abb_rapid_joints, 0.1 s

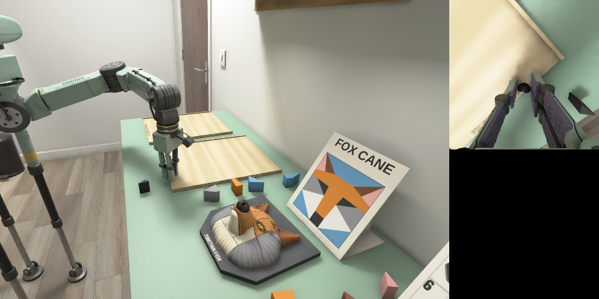R joints -35 106 93 87 -106 -88 153, 783 -89 879, 0 1 -100, -40 -92 0, 22. Torso joints 610. Base. Camera 980 -769 1311, -4 89 -45, 100 5 2
MoveAbsJ [-34.8,106.0,92.9,86.6,-106.0,-88.5,152.5], vmax, fine, tool0;
g_MoveTo 22.0;
Set_torso [610.4];
Set_base [0.0,0.0,0.0];

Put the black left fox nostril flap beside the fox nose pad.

MoveAbsJ [-34.7,107.0,91.4,85.8,-106.8,-90.2,152.9], vmax, fine, tool0;
g_MoveTo 18.6;
Set_base [0.1,-0.1,0.0];
